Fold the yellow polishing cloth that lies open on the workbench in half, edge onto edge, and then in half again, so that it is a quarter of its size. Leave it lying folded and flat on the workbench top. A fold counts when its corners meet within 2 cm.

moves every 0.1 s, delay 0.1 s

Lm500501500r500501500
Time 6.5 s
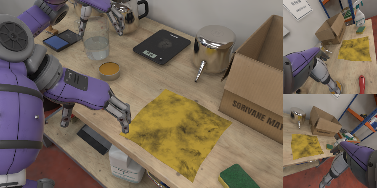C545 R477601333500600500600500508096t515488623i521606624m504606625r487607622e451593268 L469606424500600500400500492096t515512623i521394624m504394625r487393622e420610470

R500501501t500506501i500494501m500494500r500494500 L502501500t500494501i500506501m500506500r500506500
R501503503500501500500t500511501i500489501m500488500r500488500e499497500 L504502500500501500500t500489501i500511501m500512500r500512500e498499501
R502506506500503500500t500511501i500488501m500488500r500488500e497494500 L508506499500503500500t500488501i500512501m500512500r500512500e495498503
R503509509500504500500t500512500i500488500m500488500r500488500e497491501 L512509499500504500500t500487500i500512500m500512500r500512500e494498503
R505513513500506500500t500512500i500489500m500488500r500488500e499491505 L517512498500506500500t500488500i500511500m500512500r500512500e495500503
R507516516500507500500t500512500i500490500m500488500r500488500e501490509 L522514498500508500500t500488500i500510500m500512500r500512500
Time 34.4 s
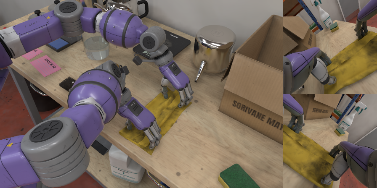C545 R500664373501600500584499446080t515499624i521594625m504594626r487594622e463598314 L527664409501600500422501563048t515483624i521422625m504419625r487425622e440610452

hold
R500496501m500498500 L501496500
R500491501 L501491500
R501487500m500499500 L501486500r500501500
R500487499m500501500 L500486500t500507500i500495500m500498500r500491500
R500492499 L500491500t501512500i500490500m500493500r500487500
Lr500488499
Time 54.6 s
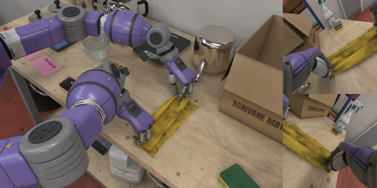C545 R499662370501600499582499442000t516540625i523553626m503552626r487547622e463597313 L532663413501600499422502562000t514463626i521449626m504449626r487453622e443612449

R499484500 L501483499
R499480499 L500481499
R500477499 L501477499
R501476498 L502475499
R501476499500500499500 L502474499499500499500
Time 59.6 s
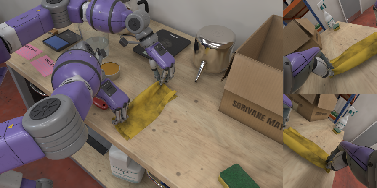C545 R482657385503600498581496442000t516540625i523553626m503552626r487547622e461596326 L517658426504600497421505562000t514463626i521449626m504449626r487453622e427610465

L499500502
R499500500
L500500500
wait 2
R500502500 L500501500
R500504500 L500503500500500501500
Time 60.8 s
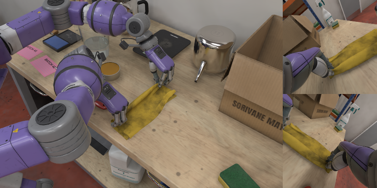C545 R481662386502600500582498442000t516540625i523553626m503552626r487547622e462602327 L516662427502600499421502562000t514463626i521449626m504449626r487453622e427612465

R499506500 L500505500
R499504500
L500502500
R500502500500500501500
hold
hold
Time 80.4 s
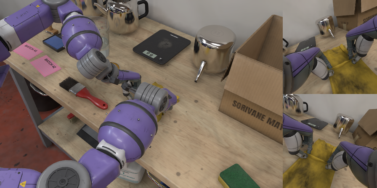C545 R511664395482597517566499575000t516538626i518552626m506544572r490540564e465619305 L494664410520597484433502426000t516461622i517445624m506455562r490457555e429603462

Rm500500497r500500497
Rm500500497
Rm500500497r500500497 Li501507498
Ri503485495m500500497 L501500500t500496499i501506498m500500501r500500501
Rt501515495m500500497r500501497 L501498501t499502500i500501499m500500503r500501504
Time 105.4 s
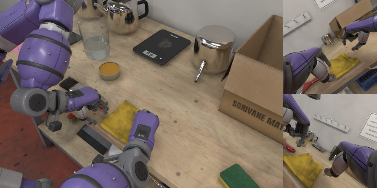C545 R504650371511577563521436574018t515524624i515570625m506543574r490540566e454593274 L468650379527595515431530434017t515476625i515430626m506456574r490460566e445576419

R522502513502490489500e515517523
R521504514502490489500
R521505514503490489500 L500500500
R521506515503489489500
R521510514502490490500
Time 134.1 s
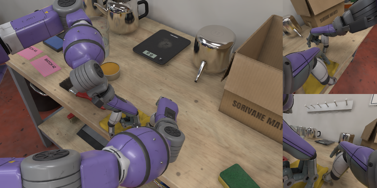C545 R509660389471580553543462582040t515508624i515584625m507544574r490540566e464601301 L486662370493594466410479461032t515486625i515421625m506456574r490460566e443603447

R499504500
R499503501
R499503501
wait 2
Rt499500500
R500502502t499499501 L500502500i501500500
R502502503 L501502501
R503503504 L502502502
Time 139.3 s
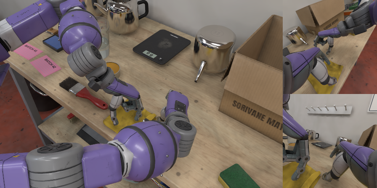C545 R518653390477580555537455581040t515509625i515584625m507544574r490540566e464603305 L489650379499597474406490466032t515486625i515421625m506456574r490460566e437596453

R506494493501499494500 L503489531508506493500
R506494493502498494500e500498498 L503489535508506492500e477497522
R506494494502498494500 L503489536508506491500
R507494494502498493500 L502491536509507490500
R506496494502498492500 L500493533509507491500
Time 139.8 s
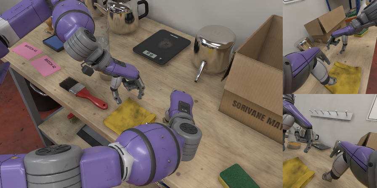C545 R521650386485581557530449581040t515509625i515584625m507544574r490540566e464602304 L491645396512599488403509477032t515486625i515421625m506456574r490460566e425596464

R506495493502499492500 L500495529509506491500
R505495493502499492500 L500497525508506491500
R506495493503498492500 L498498523508506491500
R506496493503498491500 L497498522508506492500e477505513
R506496492503498491500 L497499520508506492500
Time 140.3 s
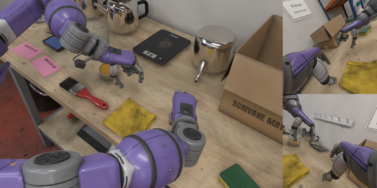C545 R524648383494580559520443579040t515509625i515584625m507544574r490540566e464603301 L491643409525597499404525489032t515486625i515421625m506456574r490460566e415599471

R506495492503498490500 L497498519508506491500
R507495492503498490500 L497498520509506491500
R506497493503498490500 L497500519508506491500
R507498492503497489500 L497501518508506491500
R506499492503497489500 L496501515508506492500
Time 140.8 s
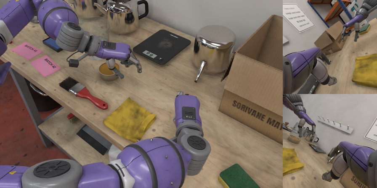C545 R529645379507576564505436576040t515509625i515584625m507544574r490540566e464606297 L490642421542590510409542506032t515486625i515421625m506456574r490460566e401605478

R505499494503498491500 L496501512507505493500
R503500496502499493500 L496501509505504495500
R502500497501499495500 L497500506503502496500
R502500498e500499502 L499500503502501498500
hold
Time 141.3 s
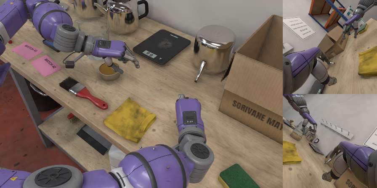C545 R530645377514573567495433574040t515509625i515584625m507544574r490540566e464608296 L488642425551585515414549515032t515486625i515421625m506456574r490460566e394609480

L500500501
R499500500501500500500
hold
R500500500500500500500
hold
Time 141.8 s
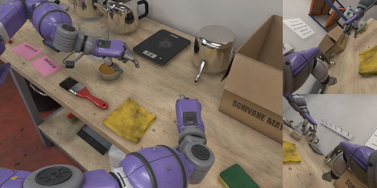C545 R531645377514573567495433574040t515509625i515584625m507544574r490540566e464608297 L488642425551585515414549515032t515486625i515421625m506456574r490460566e394609480

hold
hold
hold
hold
hold
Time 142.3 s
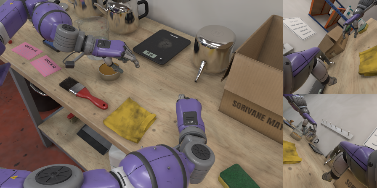C545 R531645377514573567495433574040t515509625i515584625m507544574r490540566e464608297 L488642425551585515414549515032t515486625i515421625m506456574r490460566e394609480

hold
hold
hold
hold
hold
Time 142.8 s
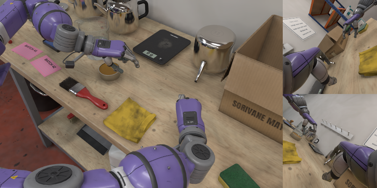C545 R531645377514573567495433574040t515509625i515584625m507544574r490540566e464608297 L488642425551585515414549515032t515486625i515421625m506456574r490460566e394609480

done
